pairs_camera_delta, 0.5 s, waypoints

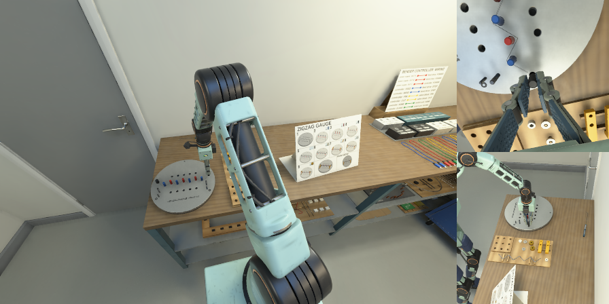R -109 94 825, 0 72 69, -19 -68 71, 14. Base. Camera 694, 0 -72 -69

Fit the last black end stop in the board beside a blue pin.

position x=+0 y=+4 z=+4 rotation rx=+0.1 ry=+0.0 rz=+0.1 grip=-14 | base forward=+0 left=+0 turn_left=+0.0
